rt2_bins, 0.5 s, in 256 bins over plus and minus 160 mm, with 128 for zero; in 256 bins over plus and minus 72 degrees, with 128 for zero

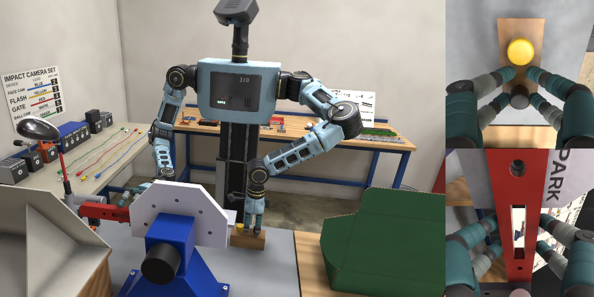R 585 -214 1001, 99 -13 1, -1 0 100, 37, tips 19 -27 131, 19 26 131, -19 26 131, -19 -27 131. L 388 136 873, 0 0 -100, -100 -8 0, 11, tips 19 14 129, 19 -13 128, -19 -18 130, -19 19 130. Base. Camera 1203 191 1513, -90 -19 -39, -22 97 4

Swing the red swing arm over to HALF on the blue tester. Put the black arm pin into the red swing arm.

0 128 131 158 104 127 128 213 128 147 118 128 102 112 128 102 112 128 155 111 129 127 169 128 128 128 214 128 134 131 128 120 132 128 120 132 128 136 132 128 128 128
